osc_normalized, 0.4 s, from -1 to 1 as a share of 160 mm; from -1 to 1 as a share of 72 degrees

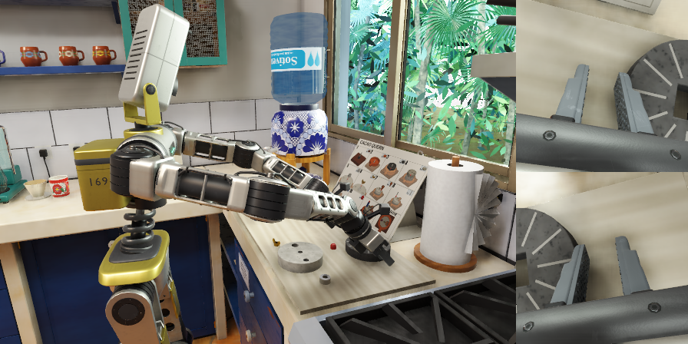R 675 -171 37, 64 6 -76, 12 -99 2, 28. L 654 3 37, 63 12 -77, 16 -99 -2, 27. Base. Camera 223 -969 531, 13 96 -27, 99 -14 -4

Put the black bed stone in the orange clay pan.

[-0.002, 0.024, 0.001, 0.000, 0.000, 0.000, 0.45, 0.002, -0.024, 0.001, 0.000, 0.000, 0.000, 0.46, 0.000, 0.000, 0.000]
